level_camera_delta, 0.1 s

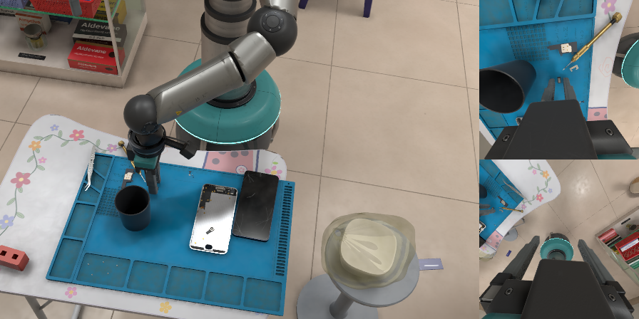R -309 663 845, 0 100 0, -60 0 80, 80. L -127 920 573, 0 100 0, 14 0 99, 17. Camera 1589, 5 82 57, 100 -6 0

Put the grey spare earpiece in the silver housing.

L500505500500501500500
